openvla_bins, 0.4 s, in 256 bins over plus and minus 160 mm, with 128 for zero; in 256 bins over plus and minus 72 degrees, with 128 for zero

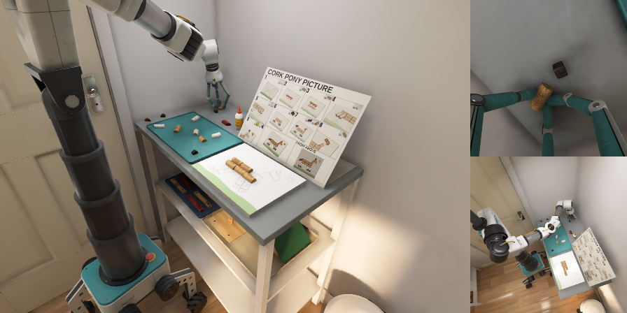R -83 -258 1349, 10 71 70, -90 -23 36, 12, tips 0 -28 199, 4 1 199, -5 1 200. Base. Camera 532, 0 -84 -55

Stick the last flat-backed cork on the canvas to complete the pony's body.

126 133 74 128 124 126 13 128 125 129 132 130 129 124 131 130 128 128 128
